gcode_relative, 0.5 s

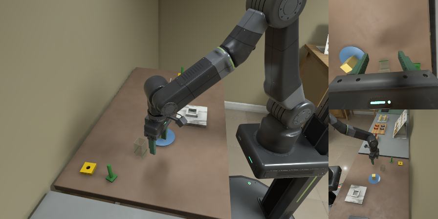R 559 72 112, 0 0 -100, 52 85 0, 73. Camera 579 595 663, -6 -79 -60, -100 6 1

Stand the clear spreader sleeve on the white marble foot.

G91 G1 X16.2 Y-11.5 Z0.3
